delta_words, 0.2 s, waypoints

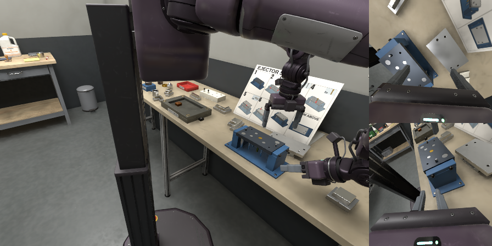R 347 444 483, -50 57 65, 87 28 42, 26. L 377 375 654, 0 100 0, 100 0 -7, 106. Base. Camera 510, 0 49 87, 100 -1 0

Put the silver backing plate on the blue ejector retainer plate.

R right 0 tipaway 0 L right 13 away 5 ccw 8 B500500500
